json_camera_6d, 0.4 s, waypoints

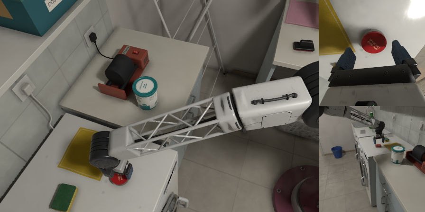R -161 245 947, 6 56 82, 96 19 -20, 94. Camera 957, -6 -57 -82
{"arm": {"position": [-0.161, 0.245, 0.947], "rotation": [0.272, -0.804, 0.530, 0.960, 0.190, -0.204], "gripper": 0.094}}

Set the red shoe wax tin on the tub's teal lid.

{"arm": {"position": [-0.158, 0.271, 0.981], "rotation": [0.271, -0.804, 0.529, 0.960, 0.188, -0.207], "gripper": 0.054}}
